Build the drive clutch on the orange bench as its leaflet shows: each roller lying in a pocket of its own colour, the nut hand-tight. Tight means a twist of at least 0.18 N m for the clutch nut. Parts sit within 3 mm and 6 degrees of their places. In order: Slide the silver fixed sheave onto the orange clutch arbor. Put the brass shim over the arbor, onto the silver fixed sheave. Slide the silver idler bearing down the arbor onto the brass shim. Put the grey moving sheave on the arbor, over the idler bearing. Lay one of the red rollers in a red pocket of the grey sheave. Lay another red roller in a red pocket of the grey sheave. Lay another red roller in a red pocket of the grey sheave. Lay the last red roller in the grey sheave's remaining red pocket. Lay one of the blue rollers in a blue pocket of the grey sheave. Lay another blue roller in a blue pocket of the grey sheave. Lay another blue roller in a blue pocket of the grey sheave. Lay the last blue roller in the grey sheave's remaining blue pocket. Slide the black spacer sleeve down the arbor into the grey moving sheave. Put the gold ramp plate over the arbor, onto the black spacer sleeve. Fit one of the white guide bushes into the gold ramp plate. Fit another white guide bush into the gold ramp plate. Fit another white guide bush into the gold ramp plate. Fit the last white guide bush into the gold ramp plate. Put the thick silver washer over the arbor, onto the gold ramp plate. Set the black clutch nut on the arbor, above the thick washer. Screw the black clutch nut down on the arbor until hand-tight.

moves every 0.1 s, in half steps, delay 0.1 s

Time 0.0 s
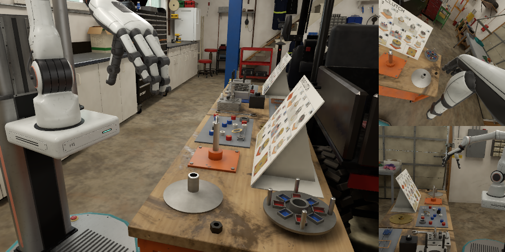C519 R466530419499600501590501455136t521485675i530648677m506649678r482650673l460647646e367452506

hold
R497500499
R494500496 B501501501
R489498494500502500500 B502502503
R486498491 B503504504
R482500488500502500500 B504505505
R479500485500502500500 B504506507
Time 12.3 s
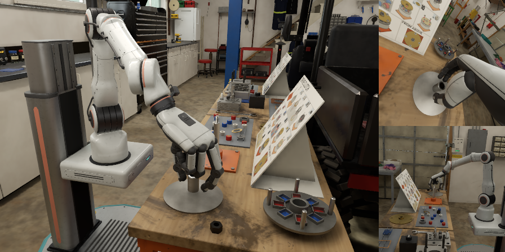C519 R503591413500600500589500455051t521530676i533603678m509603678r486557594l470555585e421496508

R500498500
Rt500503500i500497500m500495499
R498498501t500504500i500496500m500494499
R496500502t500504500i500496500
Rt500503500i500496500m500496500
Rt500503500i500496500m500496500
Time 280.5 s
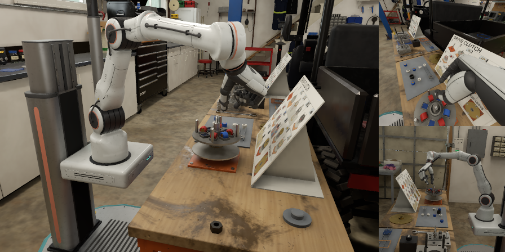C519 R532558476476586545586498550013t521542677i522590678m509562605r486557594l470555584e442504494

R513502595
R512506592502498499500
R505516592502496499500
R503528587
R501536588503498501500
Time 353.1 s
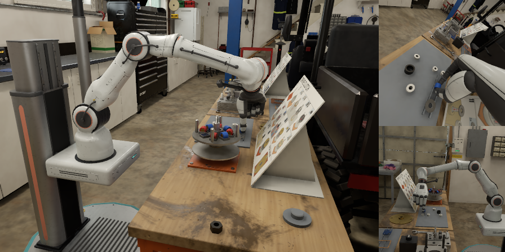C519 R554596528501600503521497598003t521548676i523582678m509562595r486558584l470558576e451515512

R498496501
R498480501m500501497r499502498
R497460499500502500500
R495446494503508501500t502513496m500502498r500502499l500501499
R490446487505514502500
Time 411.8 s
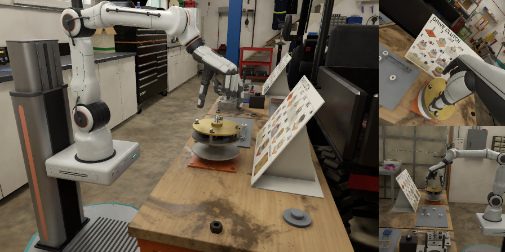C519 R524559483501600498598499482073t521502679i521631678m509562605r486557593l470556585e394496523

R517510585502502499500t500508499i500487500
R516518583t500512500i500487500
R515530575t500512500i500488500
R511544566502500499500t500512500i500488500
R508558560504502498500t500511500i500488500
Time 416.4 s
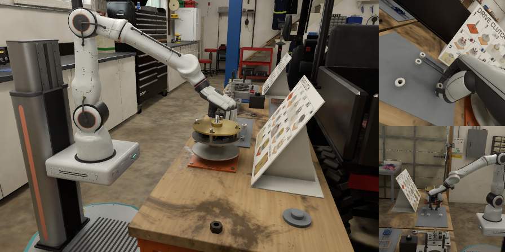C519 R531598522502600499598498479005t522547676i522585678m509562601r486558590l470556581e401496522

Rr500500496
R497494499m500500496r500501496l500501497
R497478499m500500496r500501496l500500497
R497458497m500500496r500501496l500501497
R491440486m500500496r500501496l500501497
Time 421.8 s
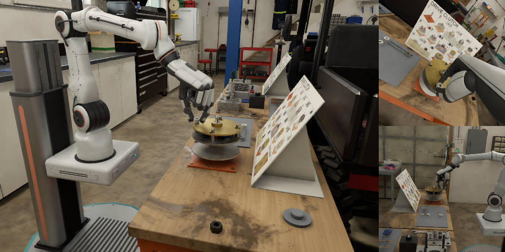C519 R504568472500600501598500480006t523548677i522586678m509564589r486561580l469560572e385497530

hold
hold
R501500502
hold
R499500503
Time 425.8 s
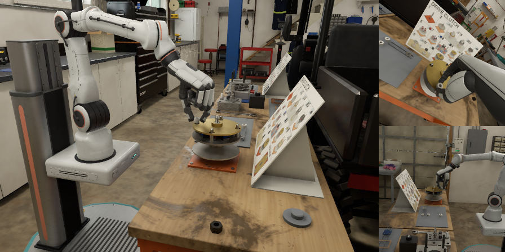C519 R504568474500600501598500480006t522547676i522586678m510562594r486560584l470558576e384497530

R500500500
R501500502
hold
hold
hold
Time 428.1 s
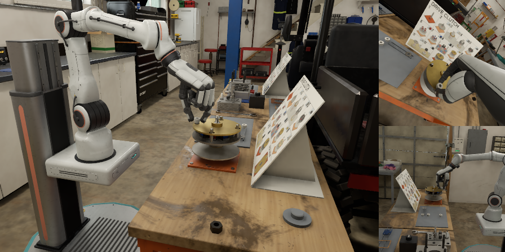C519 R504568474500600501598500480008t522545677i522588679m510562594r486560584l470558576e384497530

Rt499497500i499503500m500500503r500499503l500499502
Rm499499507
Ri499501499m499500507l500499502
Rt500499500m499500507r500500503l500500502
Rm500500503l500500502
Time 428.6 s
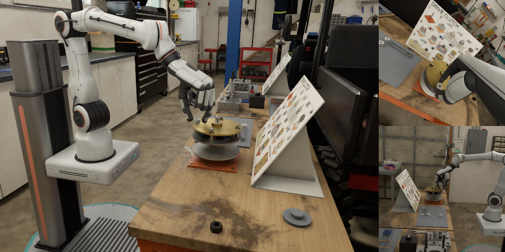C519 R504568474500600501598500480013t522542677i522592679m509561600r486559587l469557578e384497530

Rm500500503r500500503l500500502
Rr500500503l500500502
Rr500500503l500500502
Rl501500502
Rr500499502l501500502
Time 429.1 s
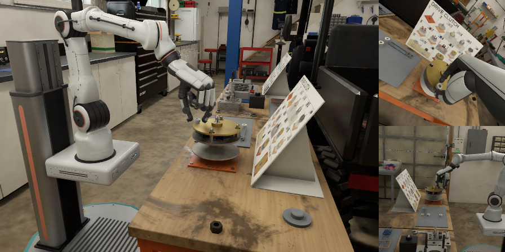C519 R504568474500600501598500480014t522542677i522592678m509561605r486559592l469557582e384497530

hold
R499494498l500499502
R499486498
R498474501
R498462501
R500460500
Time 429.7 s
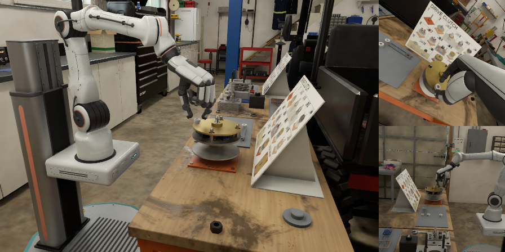C519 R504564474500600501598500480014t522542677i522592678m509561605r486558593l469556584e384497530

R499474498
R500486500
hold
hold
hold
hold
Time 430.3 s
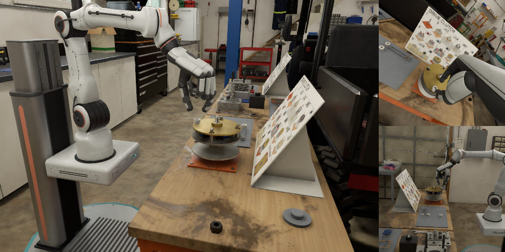C519 R504559474500600501598500480014t522542677i522592678m509561605r486558593l469556584e384497530

R502502499t500503500i500498500
R504506498500502500500t500509500i501493500
R504510498500504500500t500511500i501489500
R506514499498504501500t500502500i500499500
R506514499498504501500t500505499i500495499m500500498r500500498l501500499
R506514499501504502500t500502500i500497500m500500501r500500501l501500500
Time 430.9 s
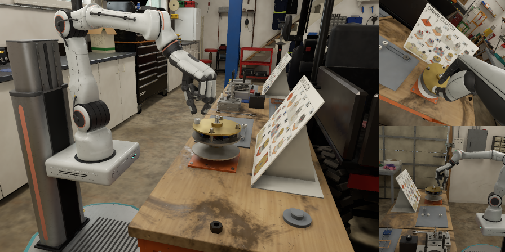C519 R506562473499600501597501477002t522550677i522585678m509562605r486558593l470556584e385497530

R506510499500504500500t500503499i500497499m500500501r500499500
R504506498t500505498i501495498m500500498r500500498l500500498
R500502500t500499500i500501500m500500501r500500501l500500501
Rt500501500i500499501m500500499r499500500l500500501
Rt500504500i500497500m500500497r500501498l500501498
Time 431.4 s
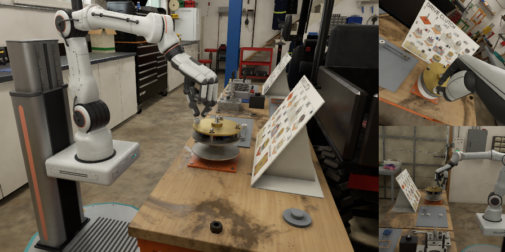C519 R507564473499600501597501475000t522555675i523579676m509562604r486557592l470556583e385497529

Rt501508498i501492498m500500495r500500496l501500496
Rt500498501i500501501m500500502r500500501l500500501
Rt500498501i500502501m500500503
Rt499495501i499504501
Rm500500501r500500501
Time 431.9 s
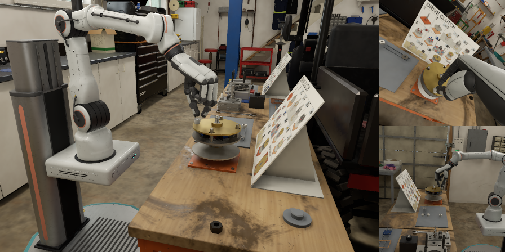C519 R507564473499600501597501475000t522555676i523579678m509562604r486557593l470556584e385497529

hold
R497500499
R497502499
R496502502
R496502502
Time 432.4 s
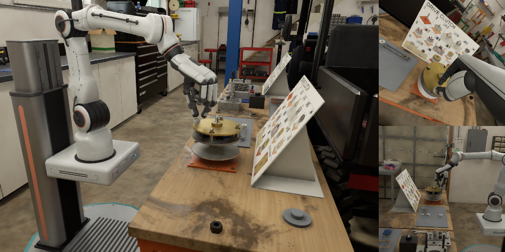C519 R506564473499600501597501475000t521552676i523580678m509562605r486557594l470556585e385497529

R498502501
hold
R500502500
R498504501
R498504501
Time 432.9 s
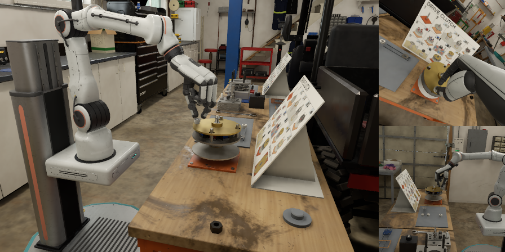C519 R506565473499600501597501475000t521552676i523580678m509562605r486557594l470556585e385497529

R500502500
R499502498
R499504498
hold
R498502501
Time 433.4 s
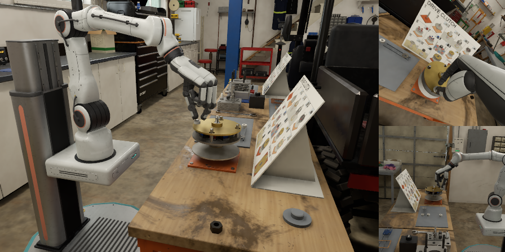C519 R506566473499600501597501475000t521552676i523580678m509562605r486557594l470556585e385497529

R498504501
hold
hold
R500500500
hold
Rt500501501
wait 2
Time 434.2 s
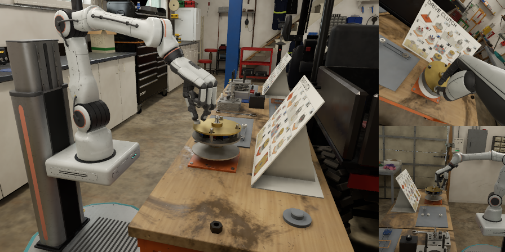C519 R506567473499600501597501475000t521552677i523580678m509562605r486557594l470556585e385497529

R499482498t501497500i500503500
R502464504t501490499i499509500
R506460523500496500500t500487499i498512500
R512470550500492500500
R519484570500490500500t499496500i499505500
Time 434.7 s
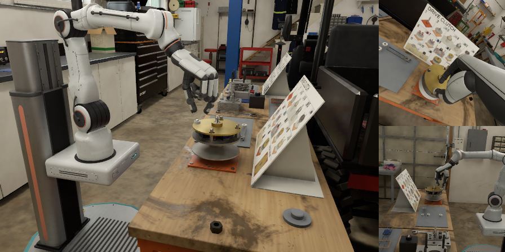C519 R507560477499600501597501477012t521543676i522590678m509562605r486557594l470556585e384497529

R523496582499488498500t500499500
R525502588499486498500
R523504588502486499500
R522506587502488499500
R522510585501488497500
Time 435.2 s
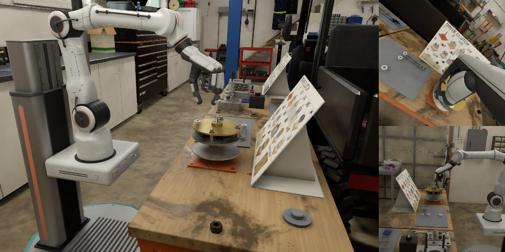C519 R513560499500600499599500488015t521540676i521592678m509562605r486557594l470556585e381497527

R520520581501490497500
R517530580504492498500
R516536578504492498500
R516538577502492499500
R516538577501494497500
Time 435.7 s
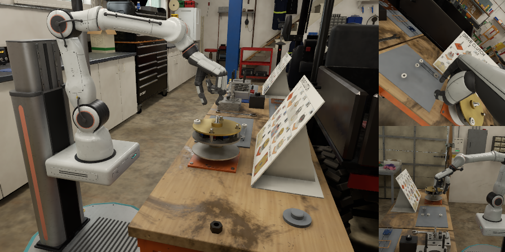C519 R519567522500600499600500497015t521540676i521592678m509562605r486557594l470556585e382497523

R516538578503494497500
R516540578504494498500
R517538576502494499500
R516540577502492499500
R513542571
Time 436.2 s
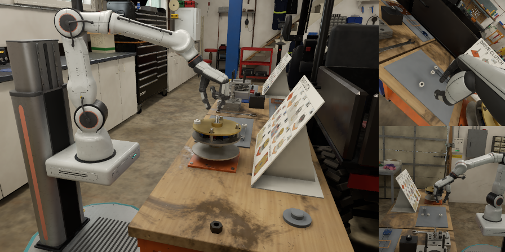C519 R523577543501600499600499502015t521540676i521592678m509562605r486557594l470556585e389496520

R509550549504496498500
R505554526
R500548509
R498536501501500497500
R498518496
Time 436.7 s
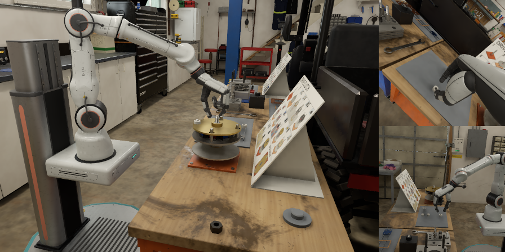C519 R525590553501600500600499505015t521540676i521592678m509562605r486557594l470556585e396496522

hold
hold
hold
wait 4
R500502496
R500506496
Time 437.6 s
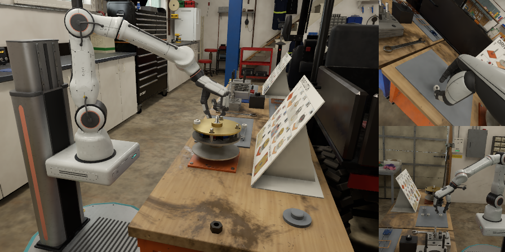C519 R525592553502600500600498505015t521540676i521592678m509562605r486557594l470556585e397496522

R499510498
R499512498
R499514498
R499514498
R499512498502498499500
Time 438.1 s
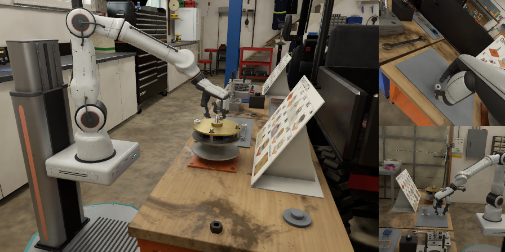C519 R526595552502600500600498505015t521540676i521592678m509562605r486557594l470556585e398496522

R499510498
R499506498
R498504501
hold
hold
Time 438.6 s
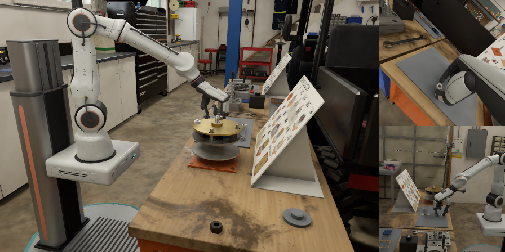C519 R526598552502600500600498506015t521540676i521592678m509562605r486557594l470556585e399496522

R499498498
hold
Rt500502500i500499500
Rt500504500i500497500
hold
Rt500504500i500497500
Rt500503500i500496500
Rt500503500
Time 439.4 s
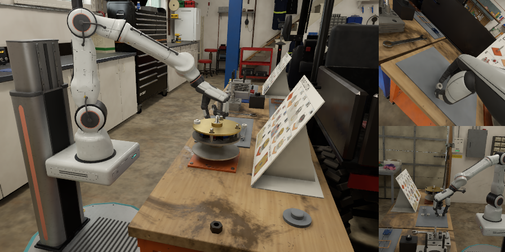C519 R526598552502600500600498506010t521544676i522589678m509562605r486557594l470556585e399496522

Rt500503500i501496500
Rt500499500i500499500
Rt500503499i500496499m500500499r500500499l501500499
Rt501507498i501493498m500500496r500500496l501500496
Rt501509497i501492497m500500495
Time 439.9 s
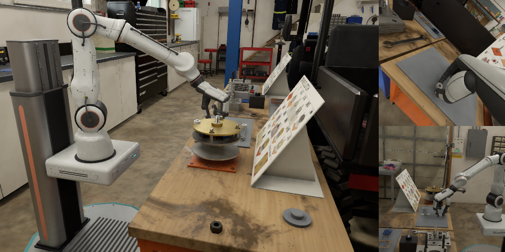C519 R526598552502600500600498506007t521546676i522587678m509562605r486557593l470556584e399496522

Rm500500495r500500496l501501496
Rt500509498i501492498m500500495r500500496l501501496
Rm500500496r500501496
Rm500500496r500501496l500501497
Rt501509498m500500496r500501496l500501497
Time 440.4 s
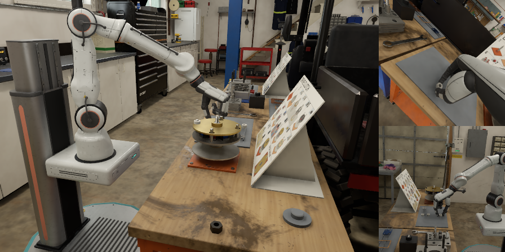C519 R526598552502600500600498506005t522547676i522585678m509562598r486557587l470557579e399496522

hold
R499494498m500500496r500501496l500501497
R499478498m500500496l500501497
R498458496500502500500
R500442480500504500500m500502498r499502498l500501499
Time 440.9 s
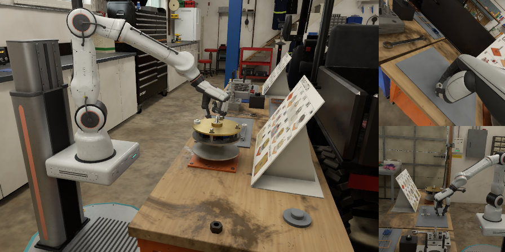C519 R526596552502600500600498506005t521547676i522586678m510562591r486558581l470559573e398496522

R504434461500506500500
R508436441500508500500
R511446429501510502500
R511450420501512502500
R512448417498514501500
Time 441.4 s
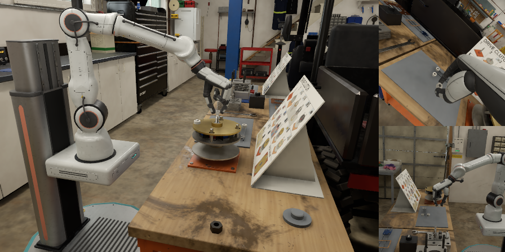C519 R527580541503600501600497500006t521547676i522586678m510564589r486560580l469560572e393496521

R510450418498514501500
R509452419498512501500
R509450419498512501500
R507452420500512500500
R498468415498510501500
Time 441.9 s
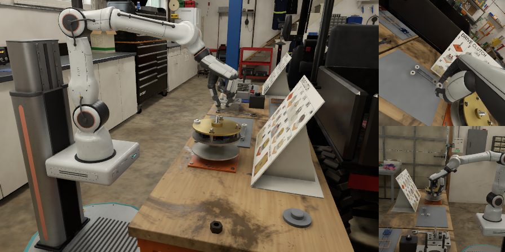C519 R530567519502600501599498488006t521548676i522586678m510564589r486560580l469560572e393496522

R489482410498508501500
R482490409498506501500
R478494409497504499500
R478496415499504498500
R481500430500504500500
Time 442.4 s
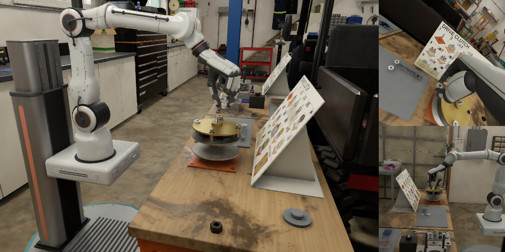C519 R528562495502600501598498481006t521548676i522586678m510564589r486560580l469560572e394496523

R489510457
R493518481
R498516496
hold
hold
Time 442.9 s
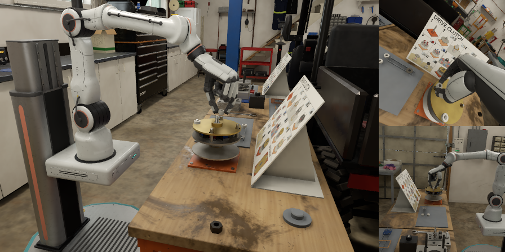C519 R525564484502600502598498480006t521548676i522586678m510564589r486560580l469560572e395496523

R497498499
hold
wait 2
R500502500
R500504500
R500504500
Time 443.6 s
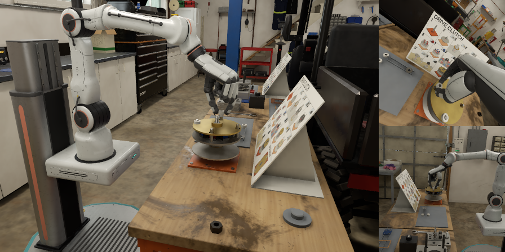C519 R525565484502600501598498479006t521548676i522586678m510564589r486560580l469560572e395496523

R500502500
R500504500
R500504500
R500504500
R500502500
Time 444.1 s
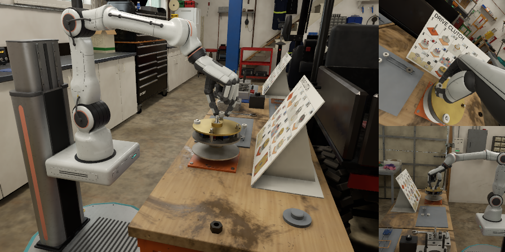C519 R525566484502600501598498479006t521548676i522586678m510564589r486560580l469560572e395496523

R498502501
R498504501
R500504500
R499504498
R497504499
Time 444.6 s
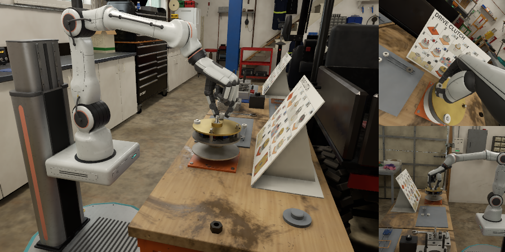C519 R526567485502600501598498479006t521548676i522586678m510564589r486560580l469560572e395496523

hold
R498502501
R496502500
R494500501
R494498501
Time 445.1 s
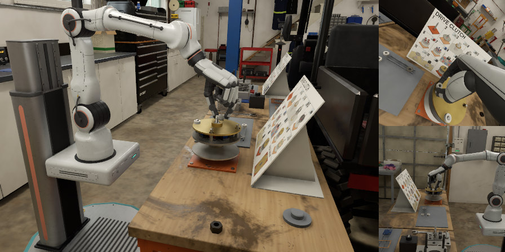C519 R525568485502600501598498479006t521548676i522586678m510564589r486560580l469560572e395496523

hold
hold
hold
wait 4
R496498500t502508498r500501499
hold
